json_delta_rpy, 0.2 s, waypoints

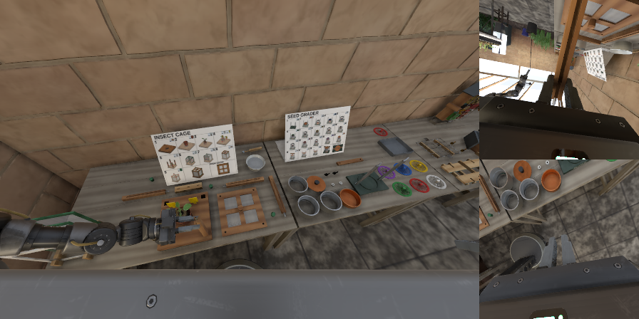R 208 -601 356, 34 0 -94, 0 -100 0, 11. L 309 163 209, 20 -95 -24, 98 21 0, 21. Base. Head 0 52. Camera 125 0 828, 62 0 -79, 0 -100 0

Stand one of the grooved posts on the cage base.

{"left": {"position": {"x": 0.0, "y": 0.0, "z": -5.0}, "rotation": {"roll": 0.0, "pitch": 0.1, "yaw": 0.0}, "grip": 0.08}}
